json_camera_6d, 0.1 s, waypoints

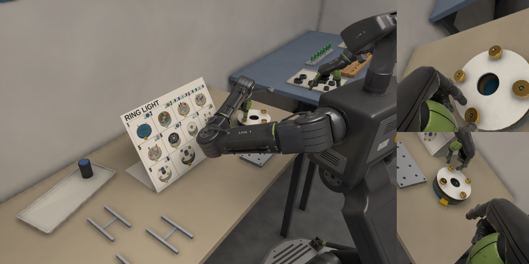R 539 -184 1293, 1 84 54, -98 -11 18, 72, tips 15 -12 123, 15 105 124, 7 44 75, -10 40 67, -21 39 59. L 209 -75 1356, 3 83 55, -10 55 -83, 16, tips 15 -25 124, 16 -69 126, 7 -44 74, -10 -40 66, -22 -39 59. Base. Camera 1614, -2 -83 -55
{"right": {"position": [0.539, -0.184, 1.293], "rotation": [-0.213, 0.533, -0.819, -0.977, -0.107, 0.184], "gripper": 0.072, "thumb": [0.015, -0.012, 0.123], "index": [0.015, 0.105, 0.124], "middle": [0.007, 0.044, 0.075], "ring": [-0.010, 0.040, 0.067], "little": [-0.021, 0.039, 0.059]}, "left": {"position": [0.209, -0.075, 1.356], "rotation": [0.995, 0.033, -0.097, -0.099, 0.554, -0.827], "gripper": 0.016, "thumb": [0.015, -0.025, 0.124], "index": [0.016, -0.069, 0.126], "middle": [0.007, -0.044, 0.074], "ring": [-0.010, -0.040, 0.066], "little": [-0.022, -0.039, 0.059]}, "base": [0.000, 0.000, 0.000]}

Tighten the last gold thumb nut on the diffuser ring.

{"right": {"position": [0.539, -0.184, 1.293], "rotation": [-0.221, 0.537, -0.814, -0.975, -0.111, 0.192], "gripper": 0.072, "thumb": [0.016, -0.012, 0.123], "index": [0.015, 0.106, 0.124], "middle": [0.007, 0.044, 0.075], "ring": [-0.010, 0.040, 0.067], "little": [-0.021, 0.039, 0.059]}, "left": {"position": [0.209, -0.076, 1.355], "rotation": [0.993, -0.083, 0.078, 0.111, 0.547, -0.829], "gripper": 0.017, "thumb": [0.016, -0.025, 0.124], "index": [0.015, -0.069, 0.126], "middle": [0.007, -0.044, 0.074], "ring": [-0.010, -0.040, 0.066], "little": [-0.021, -0.040, 0.059]}, "base": [0.000, -0.001, 0.000]}
